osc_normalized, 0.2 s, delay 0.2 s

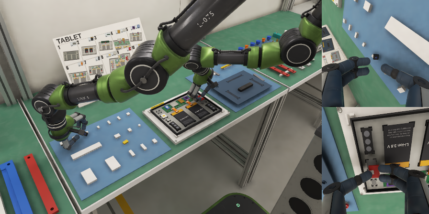R 429 -10 33, 0 -1 -100, 1 100 -1, 12, tips 0 -15 130, 12 14 131, -12 14 131. L 536 498 30, 33 -55 -77, -39 67 -64, 21, tips 0 20 129, 12 -18 131, -12 -19 130. Base. Camera -182 676 722, 61 -47 -64, -60 -80 2

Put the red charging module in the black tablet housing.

[-0.001, -0.002, -0.002, -0.001, 0.001, -0.006, 1.00, 0.000, 0.000, 0.000, 0.000, 0.000, 0.000, 0.000, 0.000, 0.000, 0.000, 0.000, 0.000, 0.000, 0.000, 0.000, 0.66, 0.000, 0.000, 0.000, 0.000, 0.000, 0.000, 0.000, 0.000, 0.000, 0.000, 0.000, 0.000]
